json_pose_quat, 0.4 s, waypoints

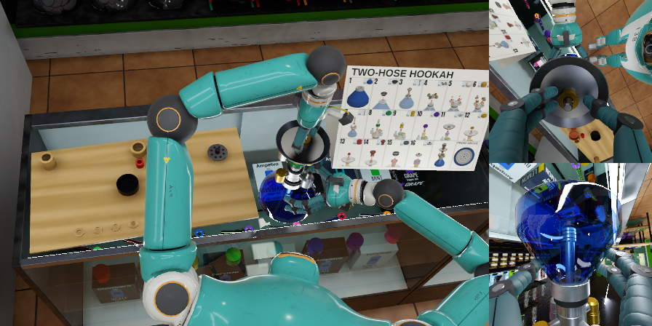R 408 31 88, 9 91 -41, -100 8 -2, 86, tips 0 -51 146, 12 58 147, -12 45 147. L 408 47 297, 0 0 -100, -97 23 0, 37, tips 0 28 145, 12 -27 147, -12 -26 146. Base. Camera -257 95 1190, 54 6 -84, 22 -97 7
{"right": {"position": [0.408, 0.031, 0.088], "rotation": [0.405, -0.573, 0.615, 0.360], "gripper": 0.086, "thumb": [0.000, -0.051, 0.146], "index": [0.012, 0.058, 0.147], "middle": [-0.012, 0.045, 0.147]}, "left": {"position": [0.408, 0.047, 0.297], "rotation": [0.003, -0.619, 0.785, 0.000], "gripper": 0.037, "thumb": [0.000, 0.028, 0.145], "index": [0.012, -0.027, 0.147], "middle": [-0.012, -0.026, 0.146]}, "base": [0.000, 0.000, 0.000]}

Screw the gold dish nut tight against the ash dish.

{"right": {"position": [0.408, 0.033, 0.078], "rotation": [0.396, -0.577, 0.618, 0.358], "gripper": 0.071, "thumb": [0.000, -0.029, 0.145], "index": [0.012, 0.042, 0.149], "middle": [-0.012, 0.028, 0.145]}, "left": {"position": [0.409, 0.046, 0.296], "rotation": [0.001, -0.885, 0.466, -0.002], "index": [0.012, -0.027, 0.146]}, "base": [-0.001, 0.000, 0.000]}
